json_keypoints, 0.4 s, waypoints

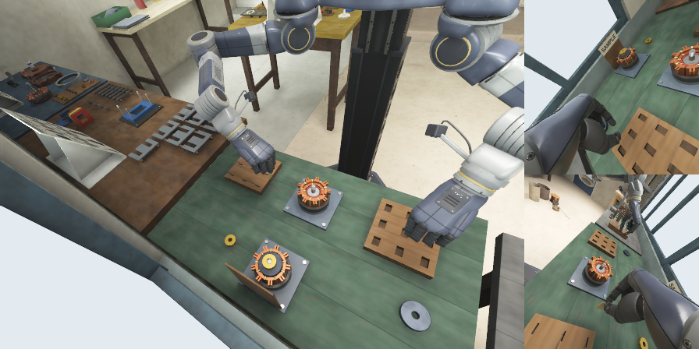R 446 -131 924, -2 9 -100, 15 98 9, 0, tips 15 40 124, 16 53 126, 7 44 64, -10 42 58, -21 41 52. L 462 254 931, 0 0 -100, -91 42 0, 5, tips 15 -33 124, 16 -61 125, 7 -44 74, -10 -40 66, -22 -39 60. Base. Camera 780 165 1441, -46 -45 -77, -53 83 -17
{"right": {"points": [448.5, -141.3, 1043.3, 444.8, -140.5, 922.9, 447.9, -120.8, 924.6], "thumb": [15.1, 40.3, 124.2], "index": [16.4, 53.0, 125.7], "middle": [6.6, 44.4, 64.2], "ring": [-10.4, 42.0, 57.7], "little": [-21.4, 40.9, 52.2]}, "left": {"points": [462.6, 253.6, 1051.2, 451.2, 258.7, 931.2, 473.4, 248.4, 931.2], "thumb": [15.4, -32.8, 124.1], "index": [15.6, -61.1, 125.3], "middle": [6.7, -43.6, 74.3], "ring": [-9.8, -40.3, 66.0], "little": [-21.5, -39.1, 59.5]}, "base": [0.0, 0.0, 0.000]}

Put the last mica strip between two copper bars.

{"right": {"points": [468.8, -83.2, 1049.5, 464.1, -84.8, 929.2, 458.5, -65.6, 930.8], "thumb": [16.0, 47.0, 121.8], "index": [17.3, 46.1, 122.8], "middle": [6.6, 44.5, 64.2], "ring": [-10.6, 42.2, 57.4], "little": [-21.1, 40.9, 52.1]}, "left": {"points": [462.6, 253.6, 1051.6, 450.9, 258.9, 931.7, 473.6, 248.3, 931.6], "thumb": [15.5, -33.2, 124.1], "index": [16.0, -60.6, 125.3], "middle": [6.6, -43.7, 74.3], "ring": [-9.8, -40.4, 65.6], "little": [-21.4, -39.1, 59.5]}, "base": [-0.2, 0.2, 0.000]}
